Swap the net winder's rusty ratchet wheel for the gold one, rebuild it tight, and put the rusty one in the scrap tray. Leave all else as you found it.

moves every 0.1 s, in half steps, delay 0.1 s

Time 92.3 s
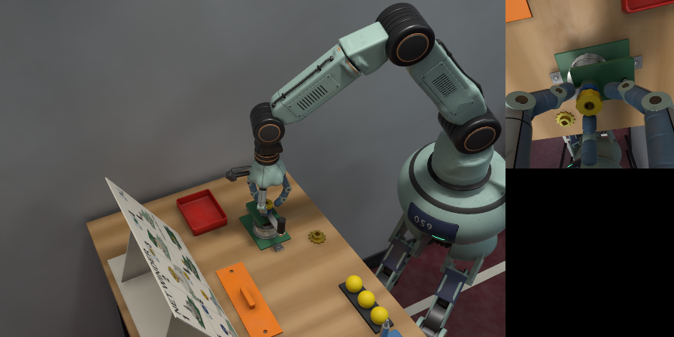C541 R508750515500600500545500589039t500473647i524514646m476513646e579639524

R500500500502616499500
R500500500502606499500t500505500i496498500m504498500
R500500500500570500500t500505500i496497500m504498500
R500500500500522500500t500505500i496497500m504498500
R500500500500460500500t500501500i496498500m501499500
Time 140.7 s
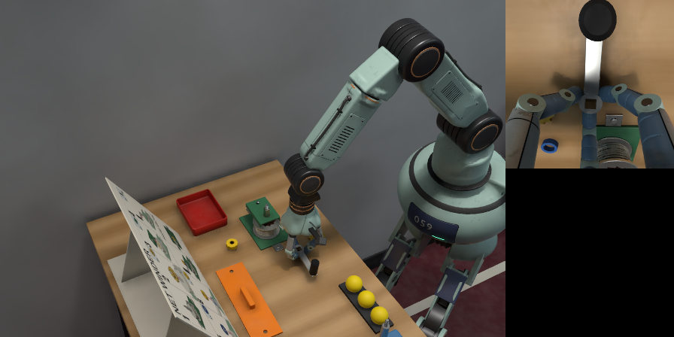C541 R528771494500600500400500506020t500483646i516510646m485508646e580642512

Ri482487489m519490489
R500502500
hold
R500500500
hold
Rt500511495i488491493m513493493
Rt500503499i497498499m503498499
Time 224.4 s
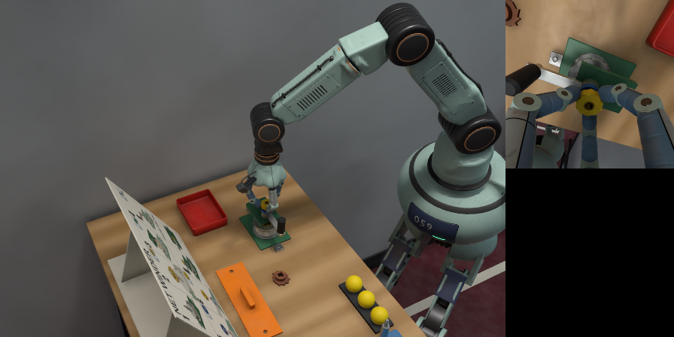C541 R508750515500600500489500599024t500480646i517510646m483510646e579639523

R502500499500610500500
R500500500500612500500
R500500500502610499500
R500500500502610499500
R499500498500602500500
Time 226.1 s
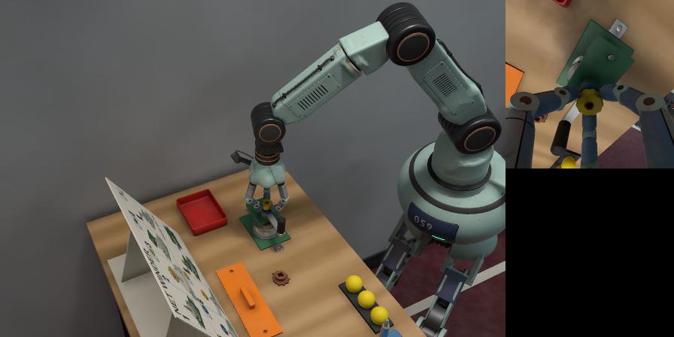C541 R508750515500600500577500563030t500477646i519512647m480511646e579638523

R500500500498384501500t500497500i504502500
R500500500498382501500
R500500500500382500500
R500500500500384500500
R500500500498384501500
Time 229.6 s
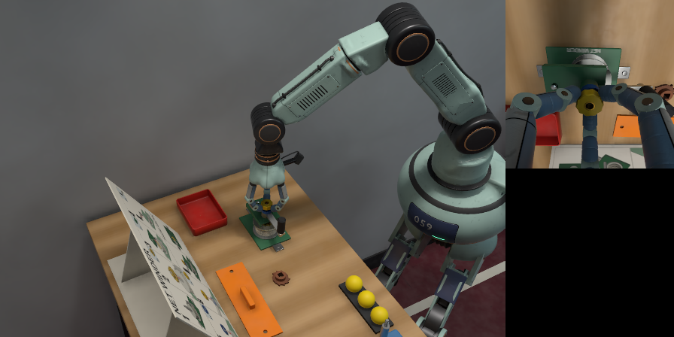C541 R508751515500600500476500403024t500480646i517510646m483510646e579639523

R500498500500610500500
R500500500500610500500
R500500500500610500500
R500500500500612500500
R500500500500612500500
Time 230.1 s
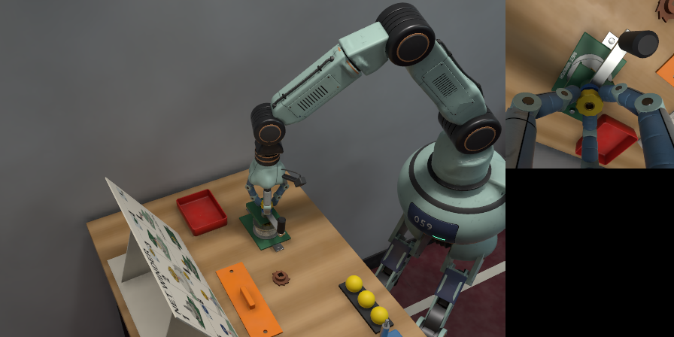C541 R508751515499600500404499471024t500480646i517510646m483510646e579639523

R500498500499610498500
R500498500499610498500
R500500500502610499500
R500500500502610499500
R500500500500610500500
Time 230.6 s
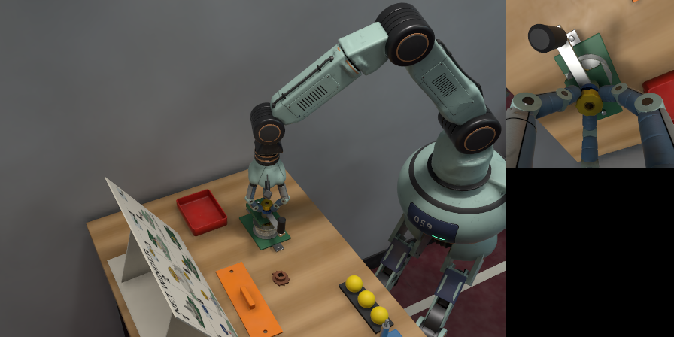C541 R508751515500600500426500567024t500480646i517510646m483510646e579639523

R500500500500610500500
R500498500500610500500i487494494
R500500500500610500500
R500500500502610499500
R500498500502610499500
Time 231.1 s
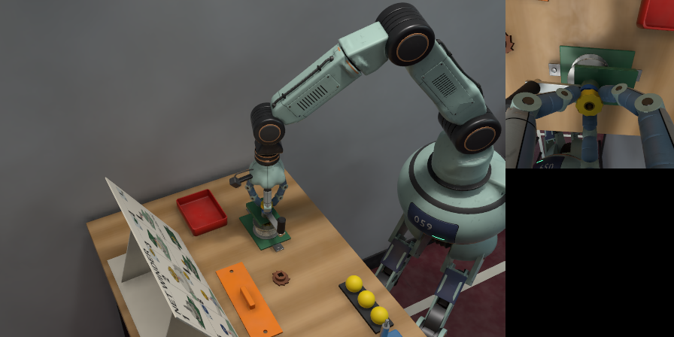C541 R508751515500600500520500598024t500480646i517510646m483510646e579639523

R500500500500610500500
R500500500500610500500
R500500500502604499500
R500500500502564499500
R500498500500522500500
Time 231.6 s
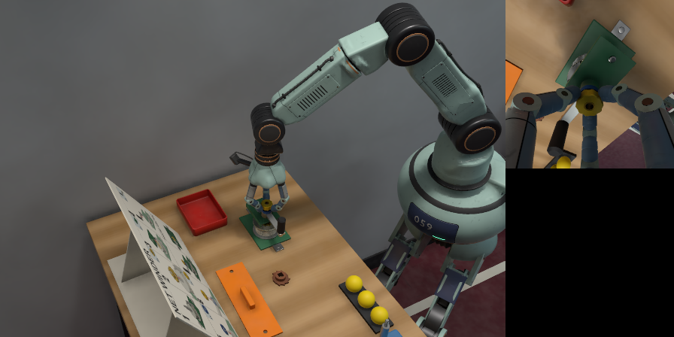C541 R508751515500600500592500539024t500480646i517510646m483510646e579639523

Rt500508497i489494495m510493495
Rt500506497i491495496m508494496
Rt500505498i493496497m506496497
R500500500500498500500t500502499i498499499m502499499
R500500500500494500500t500499500i501501500m499501500
R500500500500490500500t500497500i503502500m498501500
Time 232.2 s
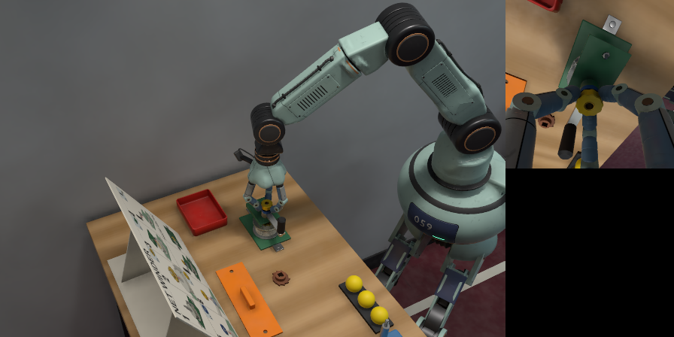C541 R508751515500600500593500536026t500479646i518511646m482510646e579639523

R500500500500482500500t500499500i501500500m500500499
R500500500500444500500t500498500i502501500m498501500
R500500500500404500500t500497500i503501500m497502500
R500500500498388501500
R500500500498382501500t500498500i503501500m498502500
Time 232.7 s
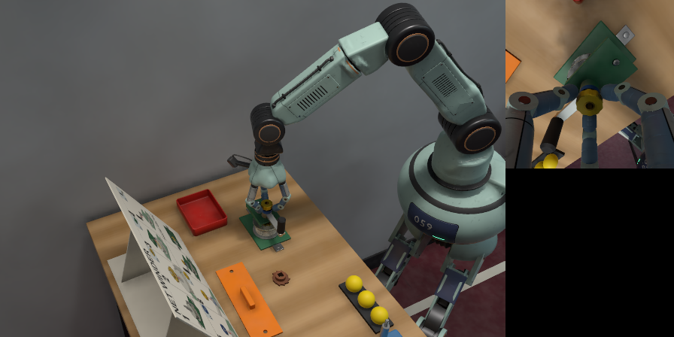C541 R508751515500600500563500578033t500475646i521512646m479512646e579639523

R500500500498382501500t500498500i502501500m498501500
R500500500500382500500
R500500500500382500500
R500500500498384501500
R500500500498382501500
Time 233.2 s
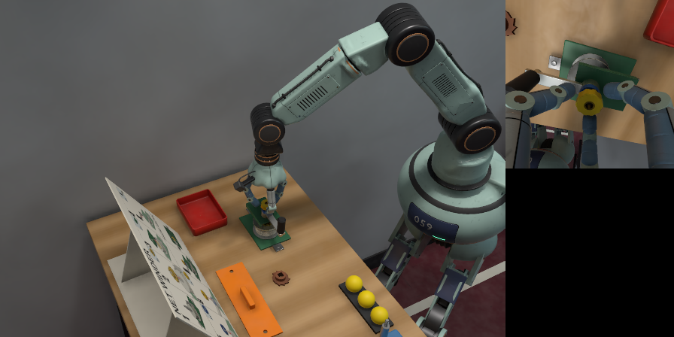C541 R508751515500600500459500591038t500473646i523513646m476513646e579639523

R500500500500382500500
R500500500500382500500
R500500500498382501500t500504500i496498500m504498500
R500500500498386501500
R500500500500396500500i496498500
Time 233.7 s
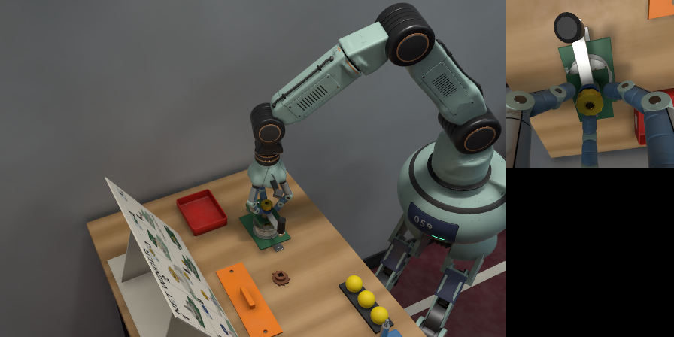C541 R508751515500600499400500505035t500475646i522512646m478513646e579639524

R500500500500432500500t500504500i496498500m504498500
R500500500500480500500i496498500
R500500500500530500500t500504500i496498500m504498500
R500500500500570500500t500499500i499499499m500499500
R500502500502588499500t500507497i489494494m510493495
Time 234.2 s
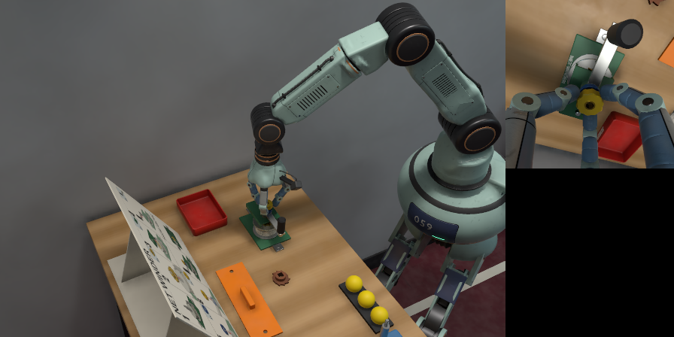C541 R508751515500600500402500481027t500479647i518510647m482511647e579639524

R500502500502590499500t500516493i479489488m519488489
R500500500500590500500t500521489i473486483m525485483
R500500500500588500500t500520490
R500500500500588500500i475486484
R500498500500590500500
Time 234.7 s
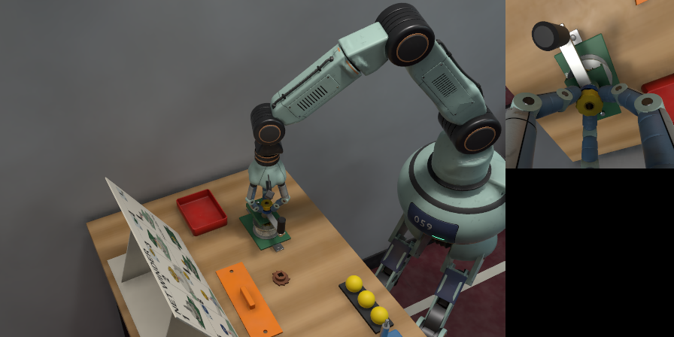C541 R508751515500600500420500560023t500480646i517510646m483510646e579639523

R500498500500590500500
R500498500500584500500
R500498500500552500500
hold
Rt500517492i478488487m521487487
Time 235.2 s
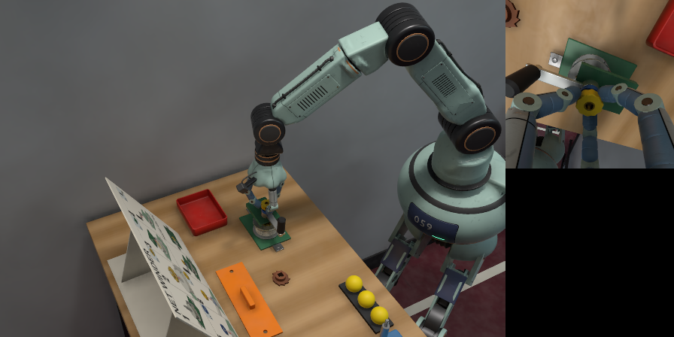C541 R508751515500600499473500596023t500480646i517509646m483510646e579639524

Rt500513494i482491491m517489491
hold
hold
R500500500500516500500m517489490
R500500500502532499500
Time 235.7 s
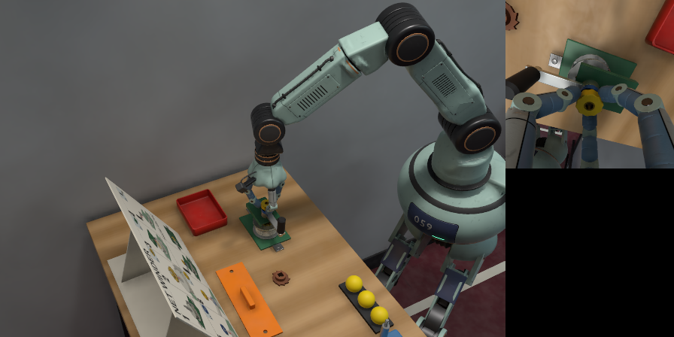C541 R508751515499600500477500597024t500480646i516510646m482510646e579639523

R500500500502538499500
R500500500500536500500
R500498500500536500500
R500500500500536500500t500515493i480489489m520487488
R500500500500532500500t500517491i477489486m522485486
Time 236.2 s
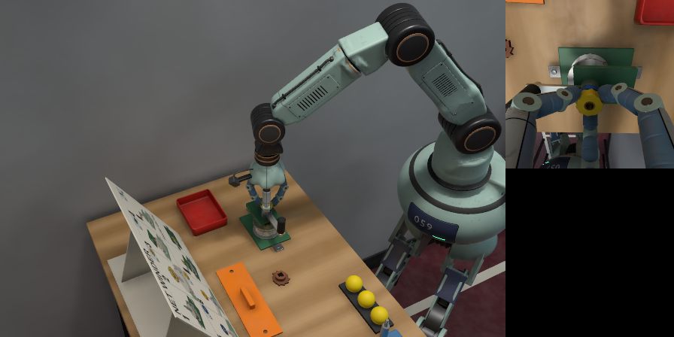C541 R508751515500600500512500599024t500480646i518509646m484511646e579639523

R500498500500526500500t500519490i474488484m523483484
R500500500500522500500i473489484
R500500500500518500500
R500498500500518500500i472491484m521481484
R500498500500518500500
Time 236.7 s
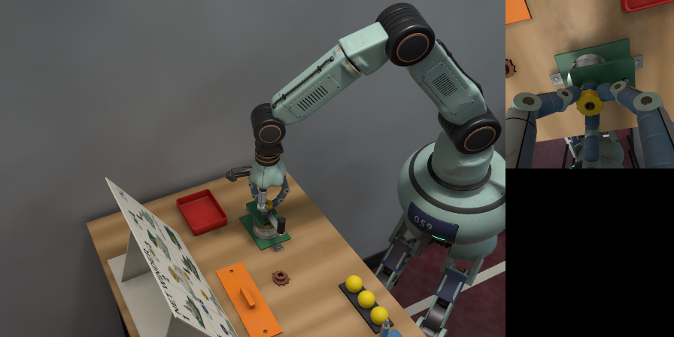C541 R508751515500600500531500595023t500480646i518507646m485513646e579639523

R500500500500516500500i472492484m520479484
R500500500500516500500
R500498500500516500500i472494484m520477483
R502498499500516500500
R502500499500514500500i471496484m519476483
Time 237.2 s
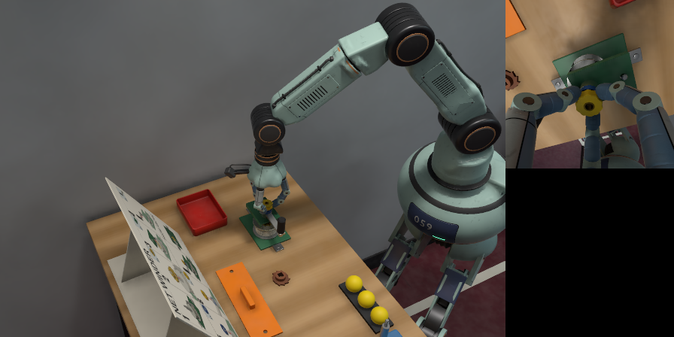C541 R508751515499600500545500590023t500480645i518506646m485513646e579639523

R502498499500510500500
R502498499500506500500
R502500499500506500500i471496484m518475483
R502498499500506500500
R502498499499506498500
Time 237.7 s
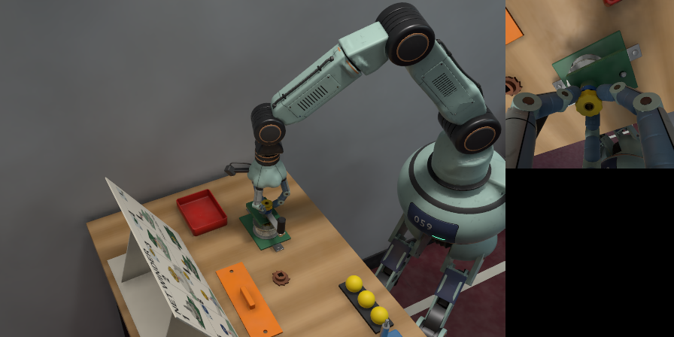C541 R508751515499600500550500587023t500480646i516510646m485513646e579638523

R501500497499506498500i473493485m518474483
R501500497500506500500
Ri476490486
R499498498500504500500
Ri476489485m521481484
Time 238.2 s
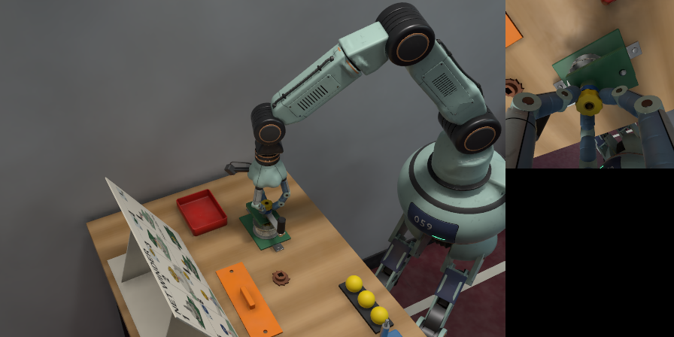C541 R508751515500600500553500585023t500480646i515512646m481505646e579639524

R499500498500504500500m523484484
hold
Ri476488485m524485484
hold
Ri477487485m524486484
Rt500515493i482490490m519489489
R500500500500500500500t500505498i493496497m507496497
R500500500500496500500t500499500i500501500m499500500
R500500500500492500500t500497500i502502500m497501500
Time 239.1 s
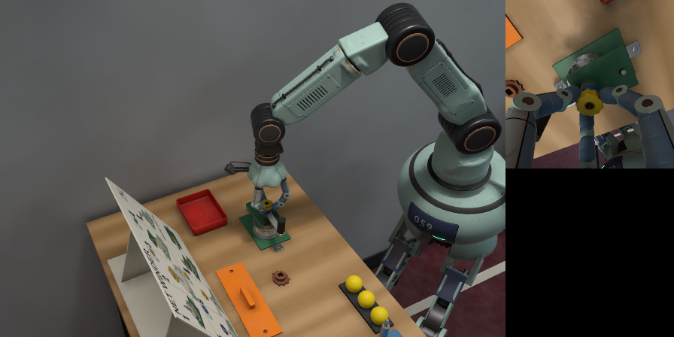C541 R508751515500600500553500585025t500479646i516512646m481507646e579639523

R500500500500482500500t500500499i499500500m500499500
R500500500500446500500t500498500i501501500m499500500
R500500500500416500500t500503501i498495501m506502501
R500500500500438500500t500498501i502497500
R500500500500476500500t500501499i497495498m506501498
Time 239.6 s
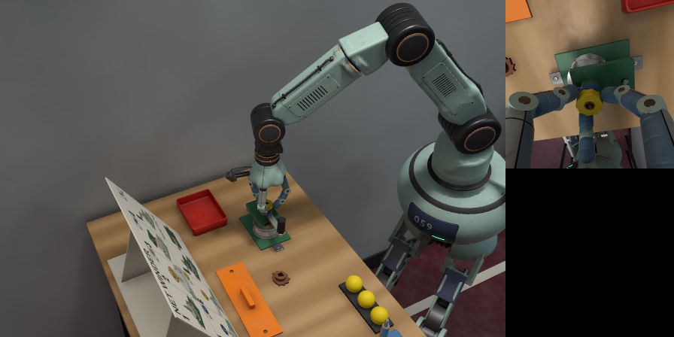C541 R508751515500600500512500599027t500478646i517512647m480509647e579639523

R500500500500498500500t500510495i485491491m515492491
R499500498500504500500t500515493i480488488m520490488
Rt500511496i484490491m516492491
Rt500512495i482489490m518491490
Rt500514493i479487487m521489487
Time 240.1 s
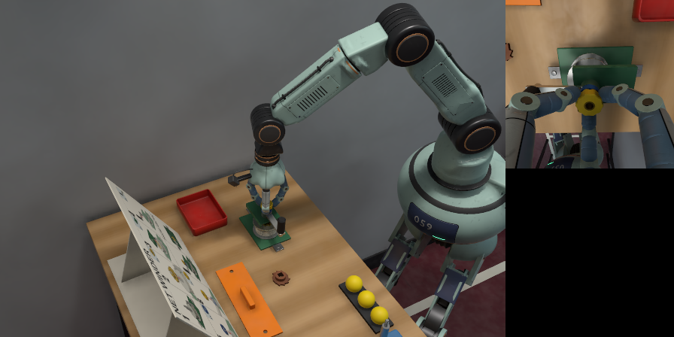C541 R508751515500600500509500600023t500480645i516510646m483509646e579639523

Rt500516492i477486485m523488485
Rt500518491i474484483m526486483
Rt500517491
R500498500498502501500
Ri475485483
R500498500500504500500
R499498498500506500500
R499498498500508500500
R500498500500508500500
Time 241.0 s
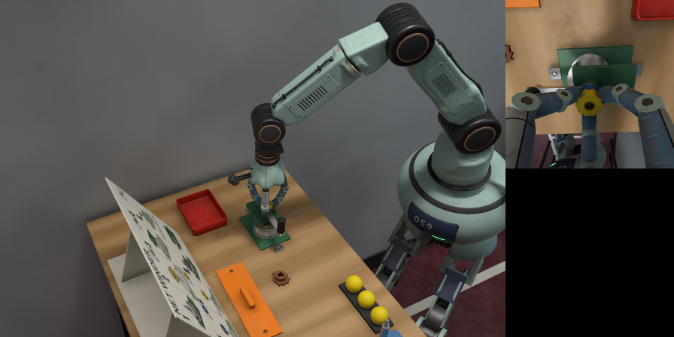C541 R508751515500600500512500599023t500480645i517510646m483509646e579639523

R500498500500510500500
R499498498500512500500
R499498498500512500500i473487483m524485483
R497498499500512500500
R497498499500512500500
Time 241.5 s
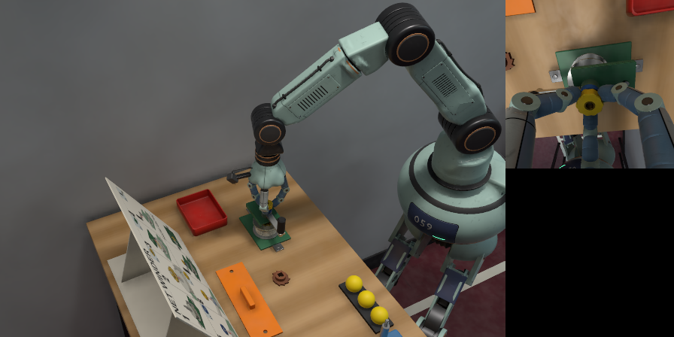C541 R508751515500600500522500598023t500480645i517509646m484510646e579639523

R500498500500514500500
R500498500500512500500i472489482m523483483
R497498499500510500500
Ri471491483m521481484
R498498501500506500500
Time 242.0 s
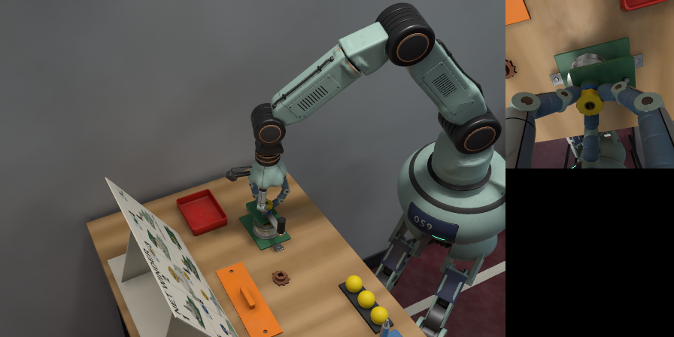C541 R508751515500600500531500595023t500480645i518508646m485511645e579639523

R498498501500506500500i470491482
R498498501500506500500
Ri470492482m521480484
R499498498500506500500
R499498498500506500500i469493482m521479484
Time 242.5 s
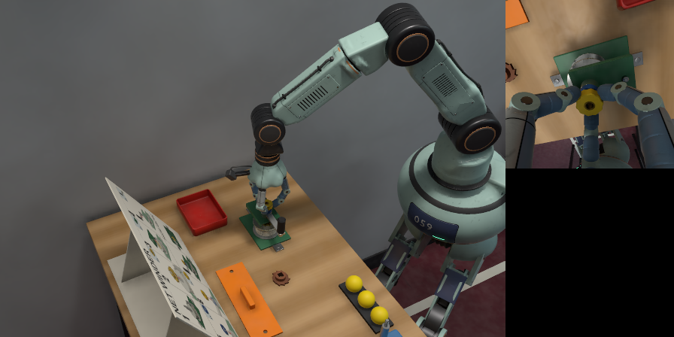C541 R508751515500600500534500594023t500480645i518508646m485511646e579639523

R498498501500506500500
R500498500500506500500
R500498500500506500500
R500498500500506500500
R500498500500508500500
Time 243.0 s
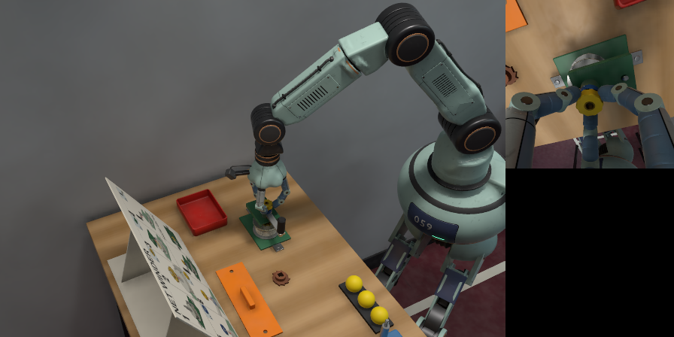C541 R508751515500600500537500593023t500480645i517509646m484510646e579639523

R500498500500510500500i469493482m521479483
hold
hold
hold
R500500500500500500500i468494482m520478483
hold
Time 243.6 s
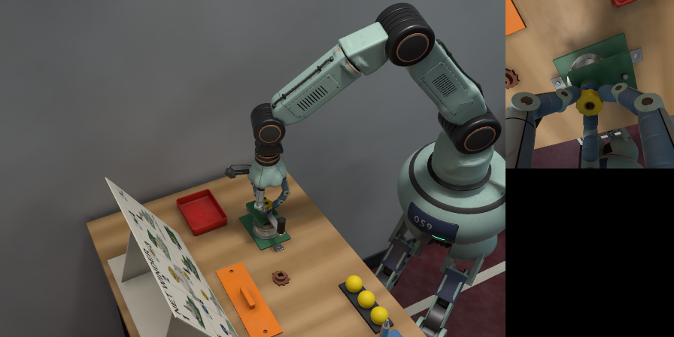C541 R508751515500600500540500591023t500480645i517509646m484510646e579639523

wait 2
Ri468495482m520477483
Rt500513494i476492487m518486488
Rt500505498i491499497m506494497
Rt500499500i501501500m499500500
Rt500497500i502502500m497501500
Rt500495500i503503500m496502500
Rt500493501i505504500m493503500
Rt500495501m494502500
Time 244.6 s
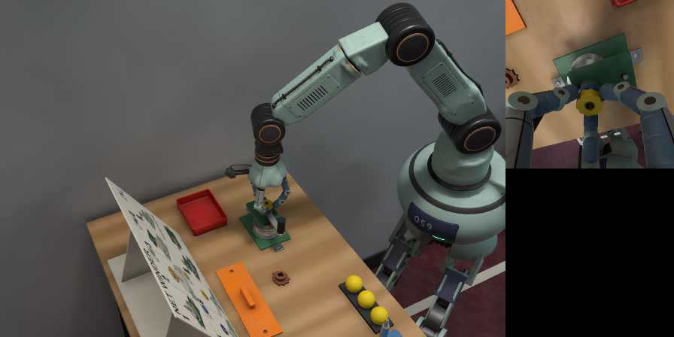C541 R508751515500600500540500591032t500475645i521511646m481513646e579639523

Rt500498501
hold
R500498500
R500494500
R500478500
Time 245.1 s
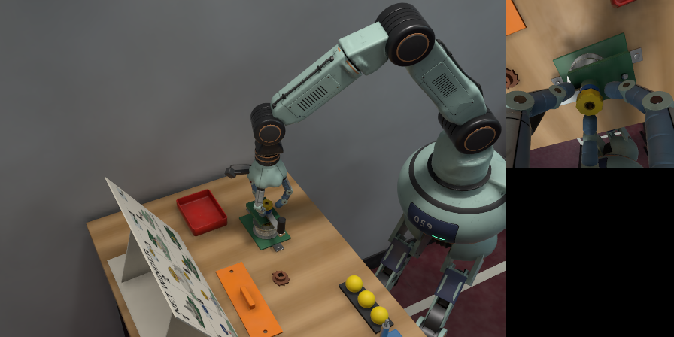C541 R508750515500600500541500591041t500472646i524514646m475514646e579638523

R502462495t500504500i496498500m503498500
R506448467
R512446431t500504500i496498500m503498500
R516462406i498499499
R520486397t500509497i489494496m511493496
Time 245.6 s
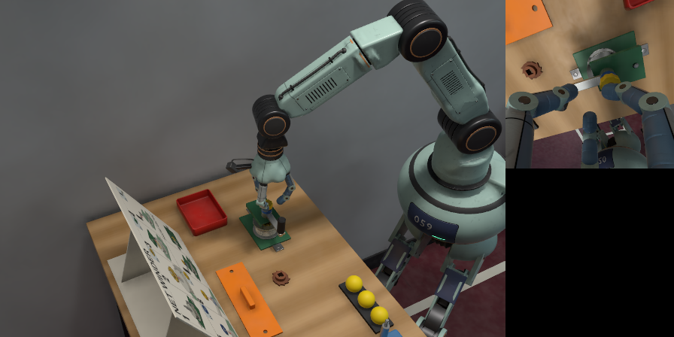C541 R510739502499600500541500591032t500477646i520512646m479512646e585635520

R519508395t500503499i496498499m504498499
R519528400t500508497i489494496m511494496
R517556412t500495502i505503502m496503502
R513580433t500495502
R507594459
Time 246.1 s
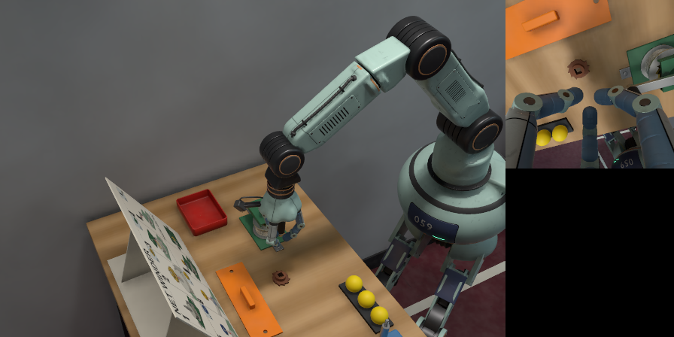C541 R515750477500600500541500591024t500479646i516510645m483510645e582642509

R504594482
R502576495
R500556500
R501530502500500500500
hold
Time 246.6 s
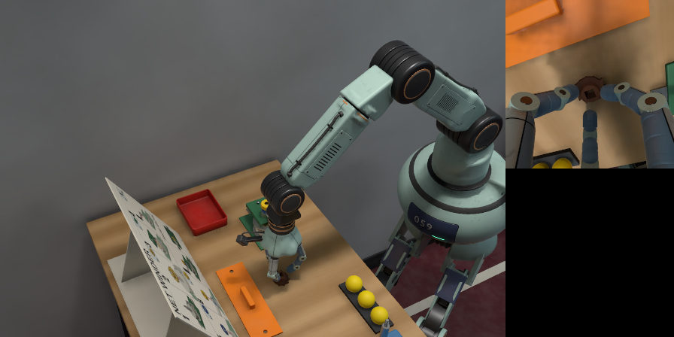C541 R515768475500600500541500591029t500477646i519511646m481512646e575650504

hold
hold
R501502502
R504504502
R505506502
R503508501
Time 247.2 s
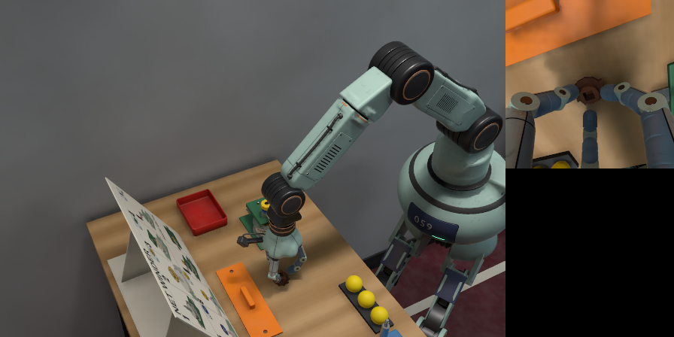C541 R516768475500600500541500591029t500477646i519511646m481512646e576650504

R500510500
R499512498
R500512500
R500510500
R500508500
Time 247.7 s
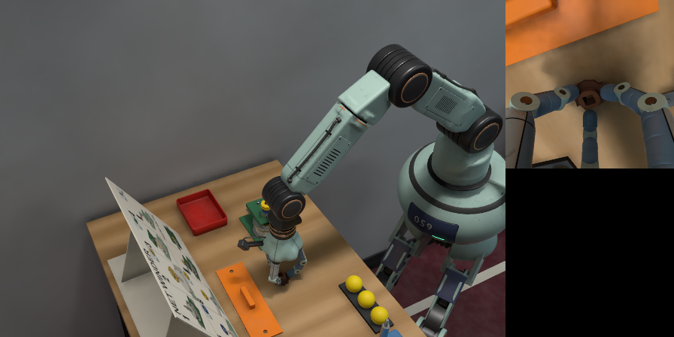C541 R516771475500600500541500591029t500478646i519511646m481512646e574652504

R500500500
Ri501500501
hold
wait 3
Rt500505500i496498500m503498500
hold
